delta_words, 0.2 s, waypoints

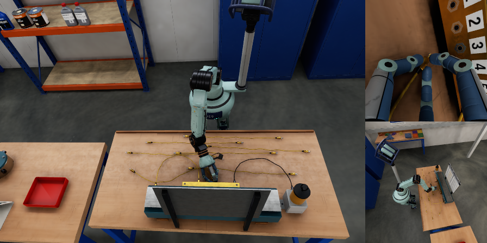R 52 1292 599, 31 54 -78, -70 -42 -57, 14, tips 0 -14 146, 13 7 147, -13 9 146. Base. Camera 1310, -8 78 62, 100 10 0

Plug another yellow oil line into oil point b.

R down 2 tipaway 0 close 14t500503498i495498498m505496498 B500500500
